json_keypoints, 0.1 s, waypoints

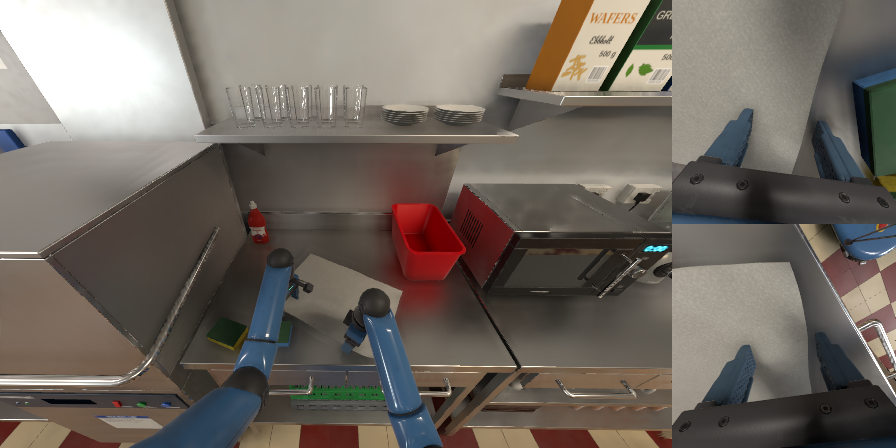R 489 -45 17, 14 21 -97, -88 48 -2, 69. L 610 177 14, 3 3 -100, -88 48 -2, 68. Camera 118 1 713, 82 1 -58, 1 -100 0
{"right": {"points": [473.1, -69.5, 132.8, 528.6, -66.3, 17.4, 450.0, -23.5, 15.6]}, "left": {"points": [606.2, 174.2, 134.3, 571.5, 198.8, 13.6, 649.0, 156.1, 15.1]}}

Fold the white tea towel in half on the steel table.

{"right": {"points": [472.9, -69.0, 131.3, 528.2, -66.1, 15.8, 449.6, -23.3, 13.9]}, "left": {"points": [606.4, 174.2, 132.4, 571.6, 199.0, 11.8, 649.1, 156.1, 13.2]}}
